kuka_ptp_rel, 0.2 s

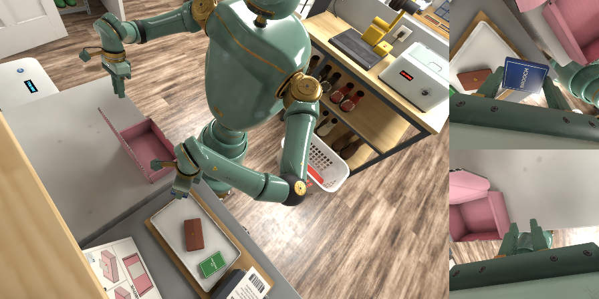R joints 53 43 -30 117 118 -135 101, 477 -221 144, 21 24 -95, 2 -97 -24, 22. L joints 80 41 -68 103 119 -123 46, 501 197 115, 6 -2 -100, -81 -59 -3, 69. Torso joints 310. Base. Camera 672 372 785, -47 -24 -85, -72 66 22

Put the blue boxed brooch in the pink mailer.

R: PTP_REL {A1 -0.05, A2 0.01, A3 0.00, A4 0.08, A5 -0.04, A6 0.02, A7 0.04}
L: PTP_REL {A1 2.99, A2 0.07, A3 -3.45, A4 3.56, A5 -0.57, A6 2.91, A7 17.55}
L: GRIP(62.3)
